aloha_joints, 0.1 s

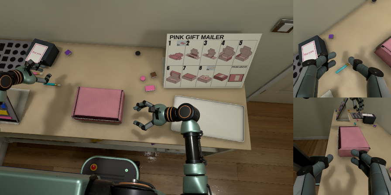R joints -11 35 102 91 -81 0, 377 -201 151, 4 84 -54, 100 -1 6, 44, tips 0 -31 145, 12 30 146, -12 30 147. L joints 1 16 108 26 -72 53, 549 258 149, 57 -21 -79, -60 -77 -23, 30, tips 0 24 146, 12 -23 147, -12 -23 147. Torso joints 799. Base. Camera 152 -262 1004, 34 3 -94, 9 -100 0
[0.019, 0.280, 1.893, 0.458, -1.262, 0.930, 0.24, 0.000, 0.024, 0.146, 0.012, -0.023, 0.147, -0.012, -0.023, 0.147, -0.187, 0.607, 1.787, 1.595, -1.421, 0.008, 0.35, 0.000, -0.031, 0.145, 0.012, 0.030, 0.146, -0.012, 0.030, 0.147, 0.799, 0.000, 0.000, 0.000]

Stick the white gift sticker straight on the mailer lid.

[-0.055, 0.256, 1.916, 0.267, -1.101, 0.779, 0.24, 0.000, 0.024, 0.146, 0.012, -0.023, 0.147, -0.012, -0.023, 0.147, -0.187, 0.607, 1.787, 1.594, -1.421, 0.009, 0.35, 0.000, -0.030, 0.145, 0.012, 0.030, 0.146, -0.012, 0.030, 0.147, 0.799, 0.000, 0.000, 0.000]
